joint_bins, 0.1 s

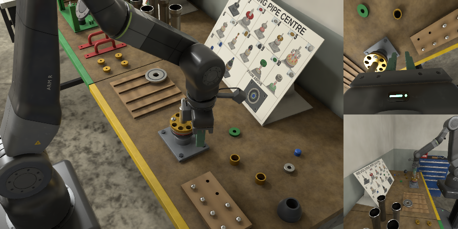R joints 0 29 100 0 51 26, 475 -66 109, 0 1 -100, -44 -90 -1, 22. Torso joints 480. Base. Camera 114 -599 809, 34 64 -69, 87 -48 -2

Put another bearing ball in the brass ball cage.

133 128 131 129 124 110 59 128 128 128 128
